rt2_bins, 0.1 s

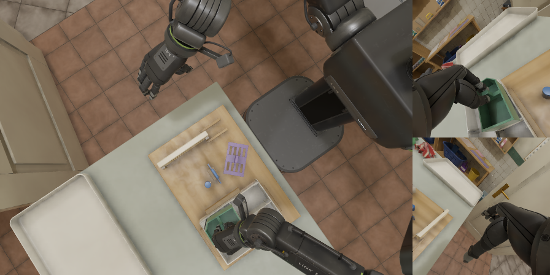R 479 -280 356, 0 0 -100, 100 0 0, 81, tips 13 -10 103, 18 89 104, 3 90 105, -11 90 102, -24 88 86. L 580 78 135, -3 -8 -100, -100 -7 3, 5, tips 12 -26 105, 21 -43 106, 6 -46 105, -9 -36 47, -18 -35 43. Base. Camera 517 -92 963, -6 -7 -100, -82 57 0

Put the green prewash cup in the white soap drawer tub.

0 128 128 128 128 128 128 0 128 128 128 128 128 128 128 128 128 128 128 128 128 128 128 128 128 127 128 128 128 255 128 128 128 128 128 128 128 128 128 128 128 128 128 128 128 128 128 128
